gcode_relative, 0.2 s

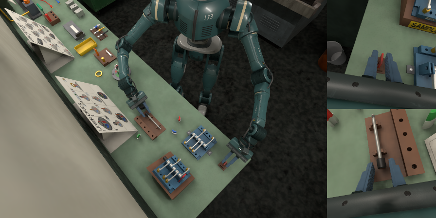R 579 -154 27, 33 58 -74, 87 -50 0, 30. L 726 329 63, 67 -38 -64, -50 -87 0, 16. Base. Camera 977 170 1062, -39 -20 -90, -32 94 -7

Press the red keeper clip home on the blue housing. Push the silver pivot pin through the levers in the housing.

T1 G91 G1 X-0.2 Y0.3 Z-0.8
T2 G91 G1 X0.2 Y-0.2 Z-0.6
